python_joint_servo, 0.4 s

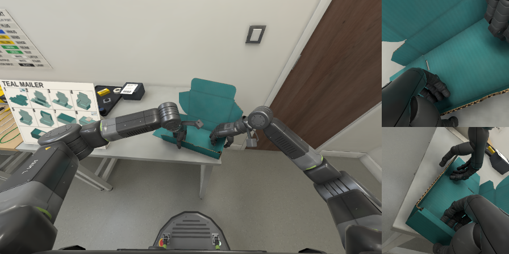R joints 42 42 -41 108 74 -75 -26, 432 -135 880, 0 0 -100, 31 95 0, 36, tips 15 22 124, 22 73 125, 4 72 126, -12 72 122, -27 74 109. L joints 71 28 -79 105 55 -85 62, 443 51 874, -28 6 -96, -94 20 29, 36, tips 15 -21 124, 21 -71 125, 4 -74 125, -13 -76 122, -28 -78 109. Torso joints 294. Base. Camera 91 0 1383, 67 1 -75, 1 -100 0
right.servo_j([0.737, 0.728, -0.715, 1.885, 1.300, -1.316, -0.459])
right.gripper.move(0.036)
right.move_thumb(0.015, 0.022, 0.124)
right.move_index(0.022, 0.073, 0.125)
right.move_middle(0.004, 0.072, 0.126)
right.move_ring(-0.012, 0.072, 0.122)
right.move_little(-0.027, 0.074, 0.109)
left.servo_j([1.247, 0.493, -1.386, 1.829, 0.953, -1.490, 1.081])
left.gripper.move(0.036)
left.move_thumb(0.015, -0.021, 0.124)
left.move_index(0.021, -0.071, 0.125)
left.move_middle(0.004, -0.074, 0.125)
left.move_ring(-0.013, -0.076, 0.122)
left.move_little(-0.028, -0.078, 0.109)
torso.move(0.294)
base.move(0.000, 0.000, 0.000)

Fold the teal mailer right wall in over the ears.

right.servo_j([0.719, 0.742, -0.708, 1.901, 1.281, -1.301, -0.424])
right.gripper.move(0.024)
right.move_thumb(0.016, 0.031, 0.123)
right.move_index(0.021, 0.070, 0.125)
right.move_middle(0.004, 0.068, 0.125)
right.move_ring(-0.012, 0.068, 0.122)
right.move_little(-0.028, 0.069, 0.109)
left.servo_j([1.246, 0.492, -1.388, 1.825, 0.953, -1.488, 1.080])
left.gripper.move(0.047)
left.move_thumb(0.015, -0.017, 0.124)
left.move_index(0.021, -0.079, 0.125)
left.move_middle(0.004, -0.077, 0.125)
left.move_ring(-0.013, -0.077, 0.122)
left.move_little(-0.028, -0.079, 0.109)
